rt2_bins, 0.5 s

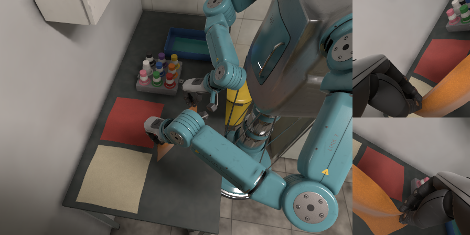R 344 109 230, -2 -3 -100, 84 -54 0, 0, tips 16 39 126, 24 51 125, 4 50 127. L 449 267 240, 1 1 -100, -85 53 -1, 0, tips 12 -34 123, 19 -40 122, 5 -46 125. Base. Camera 371 593 885, 3 -54 -84, -100 -6 0

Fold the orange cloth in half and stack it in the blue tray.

0 128 128 128 128 128 128 254 128 128 128 128 128 128 128 128 128 128 128 128 128 128 128 255 128 128 128 128 128 128 128 128 128 127 112 75
